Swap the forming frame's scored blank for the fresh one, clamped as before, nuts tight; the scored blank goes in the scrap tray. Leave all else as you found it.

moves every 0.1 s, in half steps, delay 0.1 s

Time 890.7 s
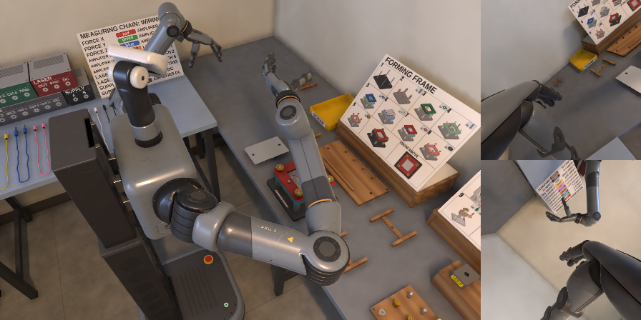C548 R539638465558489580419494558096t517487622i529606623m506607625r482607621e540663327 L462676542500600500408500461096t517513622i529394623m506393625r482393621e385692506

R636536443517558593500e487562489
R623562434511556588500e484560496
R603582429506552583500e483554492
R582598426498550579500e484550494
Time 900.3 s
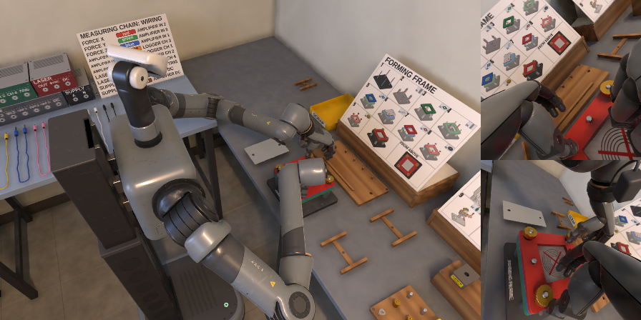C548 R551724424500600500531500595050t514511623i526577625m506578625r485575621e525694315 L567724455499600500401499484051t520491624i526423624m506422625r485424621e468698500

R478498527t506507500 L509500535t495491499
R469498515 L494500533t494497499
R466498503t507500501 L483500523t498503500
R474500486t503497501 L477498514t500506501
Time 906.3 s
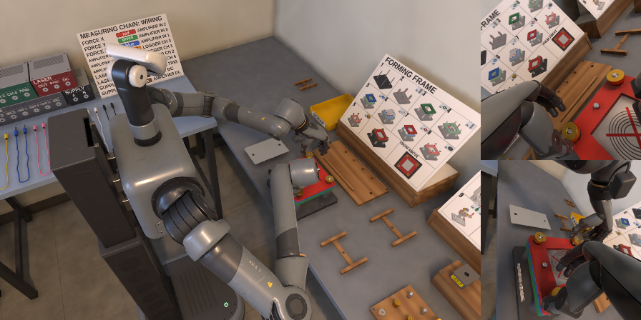C548 R545723423500600500531500595050t523511624i526578625m506578625r485578621e523694312 L562723460500600500401500484049t514488624i526423624m506422625r485422621e464698503

Rt493503500 Lt505495500
Rt494505500 L504500501t505493500
R502500501t496507499 L504500501t504492500
Rt498508499 Lt503491500
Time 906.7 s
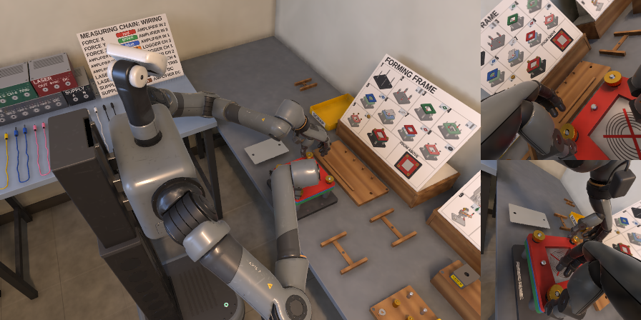C548 R546723422500600500531500595052t516509624i526578625m506578625r485578621e522693312 L562723459500600500401500484051t517490624i526423624m506422625r485422621e464698502

Rt499509499 Lt503490499
R511500503t499510500 L507500494t503489499
R521498503t500510500 L512500484t502488499
R526498505t500512500 L520500482t502487499
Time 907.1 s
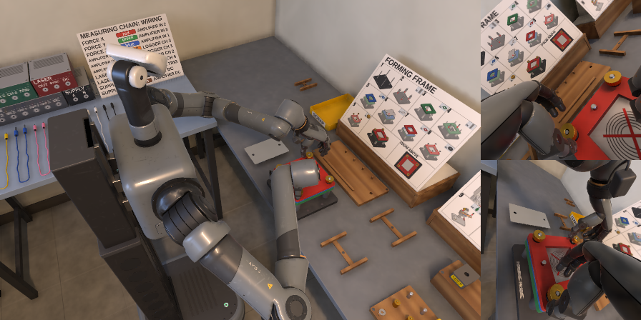C548 R546723422500600500531500595052t515510623i526578625m506578625r485578621e523694312 L562723459499600500401500484050t518489624i526423624m506422625r485422621e464698502

R526500512t501514499 L526500489
R518500522t502514499 L529500500t501486499
R506500531t504512499 L530500513t499487499
R494500533 L525500522t497492499
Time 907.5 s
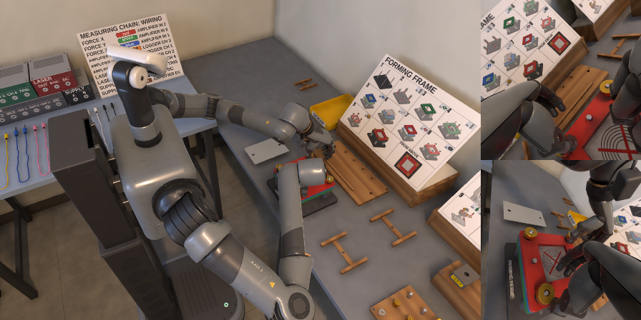C548 R551723424500600500531500595045t513516623i526578625m506578625r485578621e524693315 L566723455499600500401499484044t521483623i526423624m506422625r485422621e468698500

R483498527t505505500 L514498527t495497499
R476498517t505500500 L501498527t497506501
R474498503t502495501 L492498523t498509501
R475500492t499493501 L484500517t499508501
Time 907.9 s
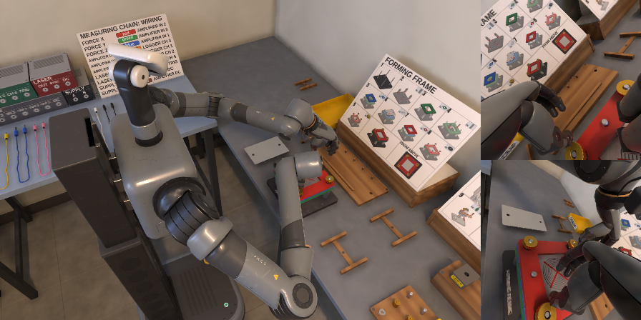C548 R549723430500600500531500595037t518524623i526578625m506578625r485578621e526695319 L569723461500600500401500484037t517476623i526423624m506422625r485422621e468697500

R479502483t498492501 L474502511t499509501
R485502475t498490501 L473500499t500510501e481500515
R494502471t498488501 L476500488t500511501
R509502471t496488500 L484498479t501508500
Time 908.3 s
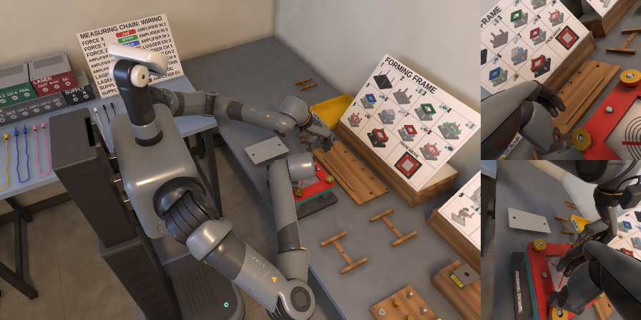C548 R544723428500600500531500595038t519523623i526578625m506578625r485578621e524695317 L565723464500600500401500484043t516482624i526423624m506422625r485422621e464697503

R522502475t495490500 L493500475t502504500
R529500484 L502500470t503502500
R529500494t496502500 L509500473t504499500
R526500503t498505500 L515500477t505495500
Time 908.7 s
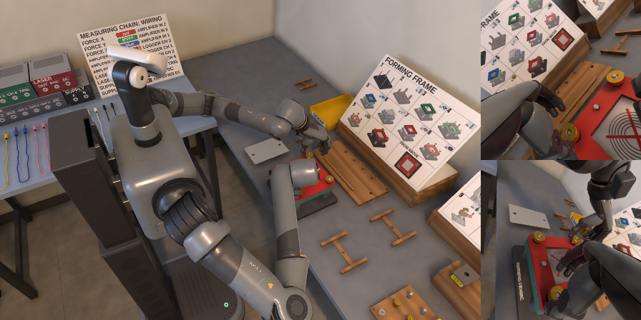C548 R547723423500600500531500595054t516507624i526578625m506578625r485578621e523694312 L563723459500600500401500484053t514492624i526423624m506422625r485422621e464698503

R520500511t500506500 L519500487t504492500
R511500520t501507499 L524498498t503490500
R505500528t502507499 L527498509t500490500
R495500528t503506500 L522500521t498490499
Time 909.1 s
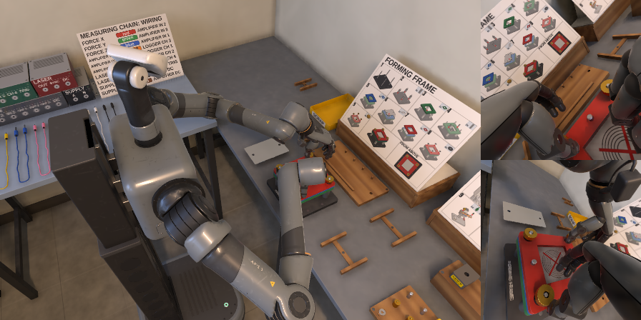C548 R551723424500600500531500595050t513511623i526578625m506578625r485578621e525694315 L566723455499600500401499484052t521490624i526423624m506422625r485422621e468698500

R484500525t505505500 L514500529t496493499
R474500519t505502501 L501500533
R469500506t505499501 L489498528t496502500
R471500491t504497501 L482498517t497504501
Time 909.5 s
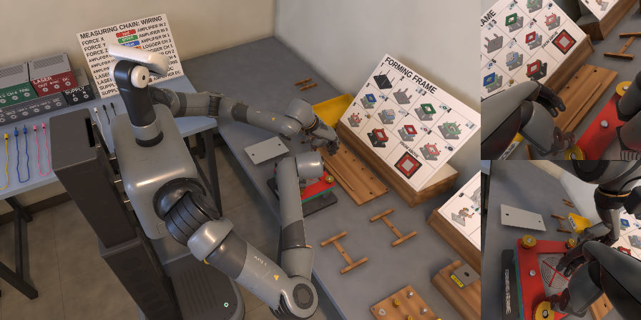C548 R549723430500600500531500595041t515520623i526578625m506578625r485578621e526695320 L570723460499600500401499484039t519478623i526423624m506422625r485422621e469696500

R476500480t502495500 L475500509t498506501
R487500475t500494500 L475500500t499506501
R497500474t498494500 L478500489t500506501
R508502475t497494500 L487500481
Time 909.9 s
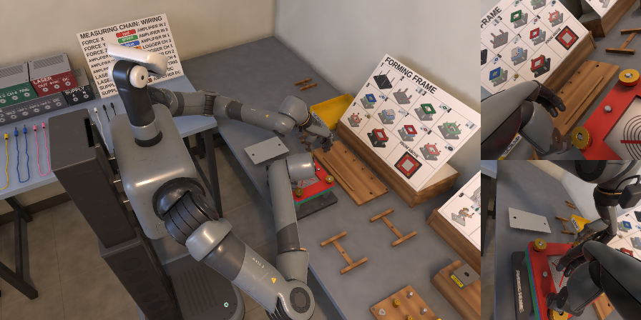C548 R544723427500600500531500595042t521519623i526578625m506578625r485578621e524695316 L565723464500600500401500484043t515482623i526423624m506422625r485422621e464697503

R519500478t496496500 L494500477t502502500
R527500486t495499500 L501500473
R531500494t495503500 L511500472t504497500
R528500505t497506500 L518500481t504494500
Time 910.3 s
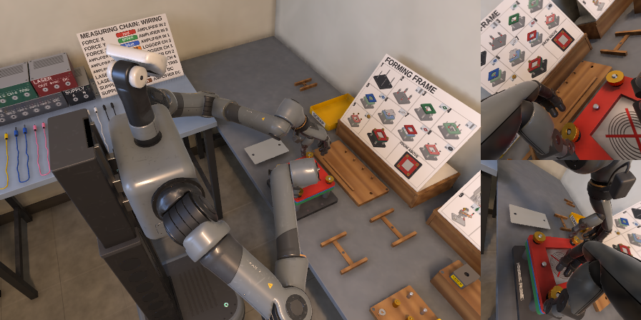C548 R546723422500600500531500595052t518509623i526578625m506578625r485578621e523694312 L562723459500600500401500484051t514490624i526423624m506422625r485422621e464698502

R521500515t499507500 L520500490t503492500
R512500522t500507500 L523500502t501490499
R505500528t502506500 L526500514t499492499
R493500529t503506500 L522500521t497494499
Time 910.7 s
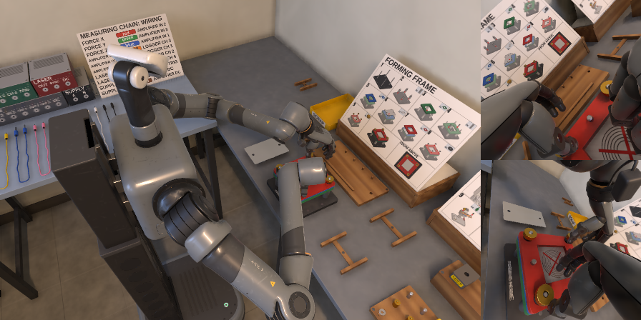C548 R551723424500600500531500595048t513513623i526578625m506578625r485578621e525693315 L566723455499600500401499484047t521486624i526423624m506422625r485422621e468698500

R483500527t505505500 L514500529t495497500
R474500519 L502500532t495500500
R469498506t505498501 L489500530t495503501e484494519
R469500492t503496501 L481498522t497505501
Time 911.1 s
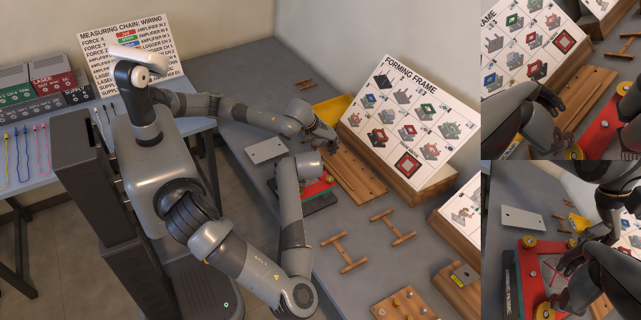C548 R549723430500600500531500595040t516521623i526578625m506578625r485578621e526695320 L570723461500600500401499484039t518478623i526423624m506422625r485422621e469697500

R473500483t501495501 L475498513t499506501
R483500474 L472500503t501504500
R491500465t498495500 L469500492t502502500
R499502459t498504500i500495500m500495500r500495500 L467500478t501494500i500504500m500505500r500505500
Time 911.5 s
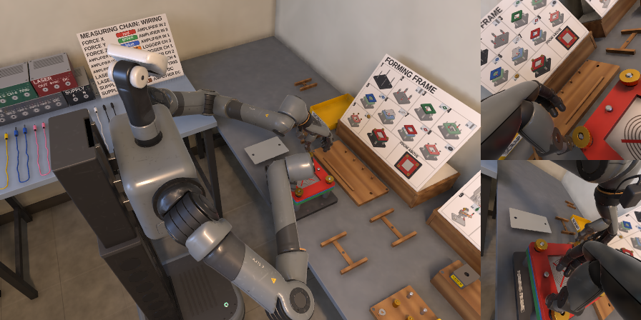C548 R543723427500600500531500595044t520517624i526578625m506578625r485578621e524696316 L564723464500600500401500484045t515484624i526423624m506422625r485422621e464697504

R509502456t498501499 L467502463t501495500
R510502466500498500500i499491500m500490500r501490500 L476504465500498500500t500490500i499509500m500510500r501510500
R504502484500492500500t499500500i499492500m500492500r501492500 L490502484500494500500t500489500i499511500m500511500r501511500
R502502499498490501500t500506500i500499500m500500499r500496500 L498502499500490500500t500497499i500501500m500501499r500506500
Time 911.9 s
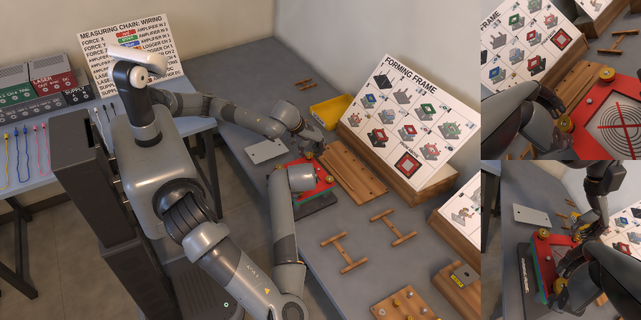C548 R544723418500600500531500595037t517518623i526572625m506572625r485572621e520692308 L558723458500600500401500483034t517478624i526428624m506428625r485428621e461700504

R501500502498490501500t500513498i500498499m500500499r500498500 L501502502500488500500t501492498i500503499m500502499r500505500
R500500500500490500500t501519496i500494498m500498498r500498500 L501502502500490500500t501487496i500506498m500504498r500503500
R499500498500492500500m500496499 L500498500500492500500t502485496i499509498r500503500
R500498500500494500500t499494501i500499501m500501501r500497500 L500498500500494500500
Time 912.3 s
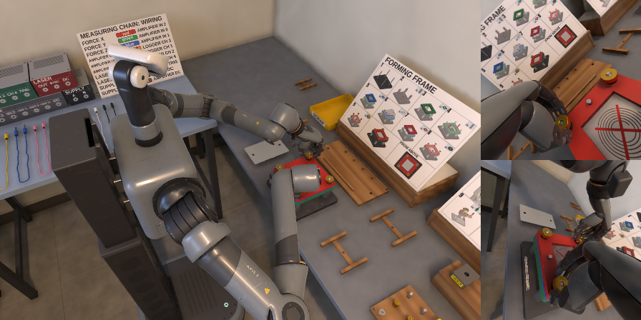C548 R544723418500600500523500597022t517529622i525566624m506569624r486566621e520691307 L558723458500600500403500476021t517471623i525433624m506434624r486436621e462700503

R501496502500494500500t500498501i500501501m500500501r500499500 L502496499500494500500
R502496501500494500500t500506499i500497499m500498499r500499500 L502496499500494500500m500504499
R500494500t501515497i499493498m500495499r500499500 L500494500
R500494500500498500500r500498500 L500494500r500501500
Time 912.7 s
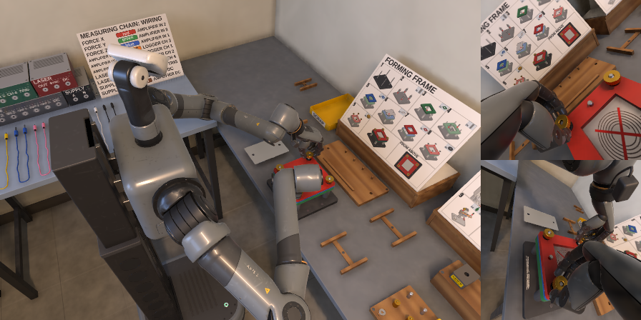C548 R544723418500600499518500598022t517528623i525565624m506569624r486564621e521690307 L558723457500600500404500471020t517470623i525434624m506434624r486438621e463701502

Rm500495499
Rt501512497i499493498r500498500
Ri499492498m500494498
hold
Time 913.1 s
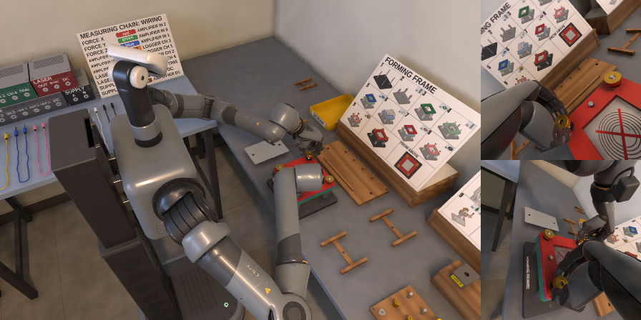C548 R544722418500600499517501598020t517530623i525564624m506568624r486562621e521690308 L558722457500600500404500471019t517470623i525434624m506435624r486439621e463701502

R502488499i499493498 L501488502
R504466499 L499468504
R519460487 L493460520
R547472467 L482470550e477482529
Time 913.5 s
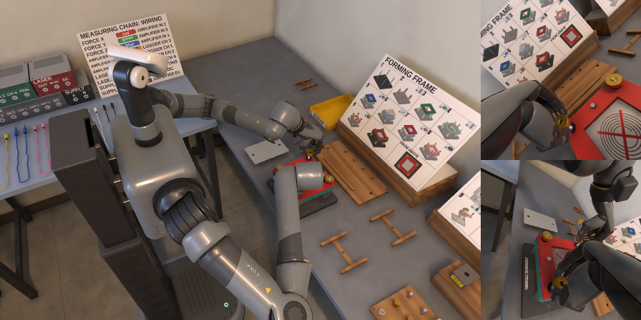C548 R545719418500600500517500598019t517530623i525564624m506567624r486561621e522689308 L558719458500600500404500471019t517470623i525434624m506435624r486439621e464700502

R570490452 L475492575
R581506445 L472510588
R570536452500504500500 L477542577501504502500
R542572470500510500500 L487578543501510502500
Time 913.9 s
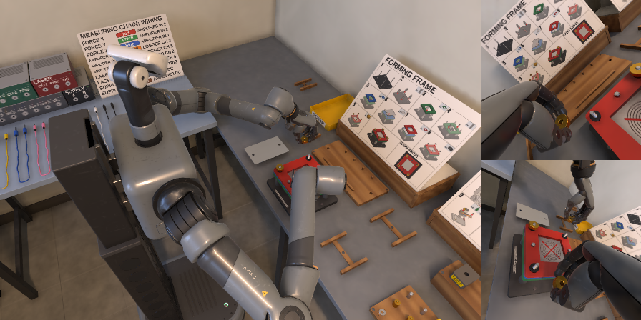C548 R558716408500600500517500598019t517530623i525564624m506567624r486561621e520683303 L553716473500600500404500471019t517470623i525434624m506434624r486439621e454697509

R519600485500514500500 L494600516500512500500
R505606495500514500500 L497604505500514500500
R498596501500512500500 L498590501500512500500
R497580503499510498500 L498574501500508500500
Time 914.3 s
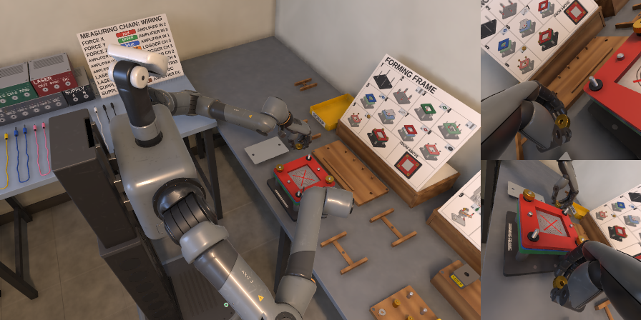C548 R564735404499600500526500597019t517530623i525564624m506567624r486561621e516690302 L551736478500600500402500479019t517470623i525434624m506434624r486439621e445702510

R498556501499506498500t502513496 L500552500500506500500
R498536499 L499534498
R498520501500498500500t501507498i500497499m500497499 L499518498499498498500t500494498i500504499m500502499
R500508500500494500500t500499500i500499500m500499500 L500508500499492498500t500499500i500501500m500501500
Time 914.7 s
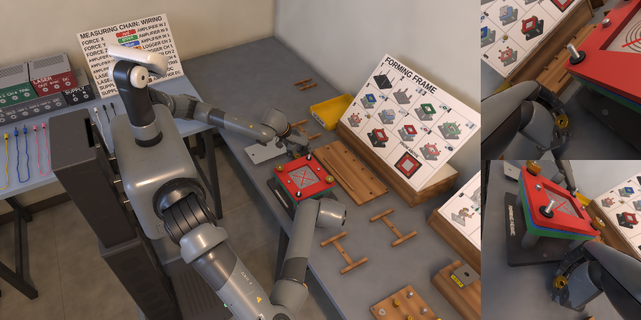C548 R564748404500600500530500595019t517530623i525564624m506567624r486561621e513695303 L551748478499600500401499484019t517470623i525434624m506434624r486439621e443706508

R500502500500492500500i500501500m500501500r500501500 L500500500500492500500t500501500i500499500m500499500r500499500e502500499
Rt500499500i500502500m500502500r500502500 L500500500t500501500i500498500m500498500r500498500e502496501
Rt500499500i500503500m500503500r500503500 Lt500502500i500498500m500497500r500497500e501498502
Rt500498500i500503500m500504500r500504500 Lt500502500i500497500m500497500r500496500
